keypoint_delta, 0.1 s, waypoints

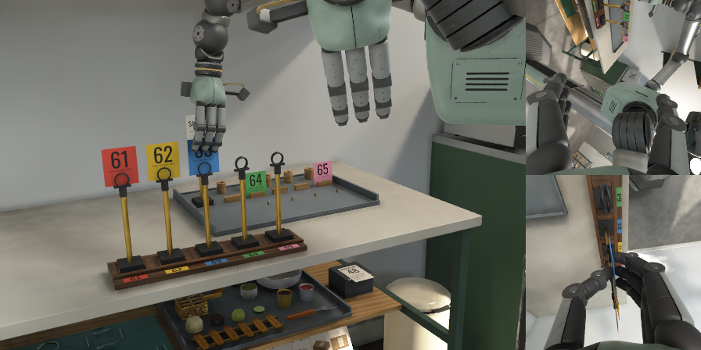R -138 251 1176, -11 98 -16, 42 -10 -90, 0, tips 0 -9 145, 23 8 147, 0 8 147, -23 9 147. L 100 32 634, 17 47 86, -9 -87 49, 126, tips 0 76 145, 23 -74 147, 0 -74 147, -23 -74 147. Base. Camera 527, -1 27 96, 100 3 0

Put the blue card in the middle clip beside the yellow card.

R500501500498501505502500496t500497500i500503500m500504500r500504500 L500499501500503499499501496i500500500m500500500r500500500 B500500500
